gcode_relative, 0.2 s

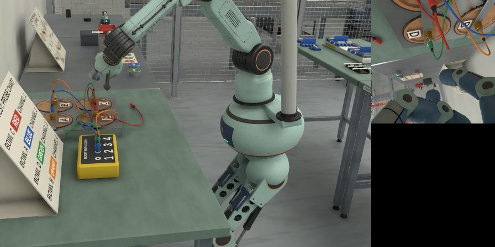R 541 16 204, 16 -75 -64, 76 -32 57, 26, tips 0 29 103, 15 9 146, -15 9 146. Base. Camera 641 1574 689, -24 -89 -39, -97 24 5

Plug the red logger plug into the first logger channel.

G91 G1 X-10.0 Y-8.9 Z13.4 A-0.8 B6.1 C5.8 S25.9
